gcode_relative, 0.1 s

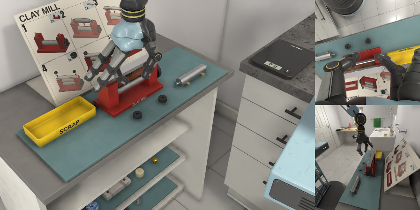R 624 67 159, 0 1 -100, 47 88 1, 40, tips 0 -33 176, 30 125 157, 0 31 178, -30 125 157. Camera 101 723 736, 44 -64 -63, -82 -57 1

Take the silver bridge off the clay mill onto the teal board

G91 G1 X10.7 Y-10.0 Z0.4 A-0.1 B-0.3 C-10.9 S40.3
